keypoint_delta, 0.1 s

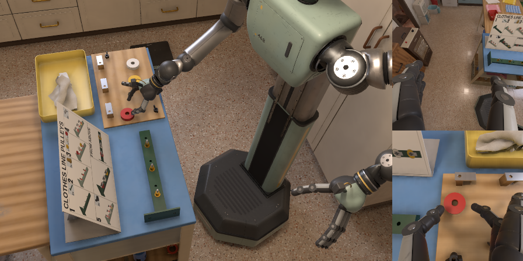R -174 1362 1033, -64 75 -17, -32 -6 95, 52, tips 0 -35 145, 23 101 131, 0 34 146, -23 103 129. L 357 963 398, -68 68 -28, -32 7 94, 126, tips 0 76 145, 23 -74 147, 0 -74 147, -23 -74 147. Base. Camera 1431, 6 83 56, 100 -7 0

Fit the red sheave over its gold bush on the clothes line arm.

R500502500507501481494499517t500490500i500502499m500509500r500500500 L500500500 B500500500
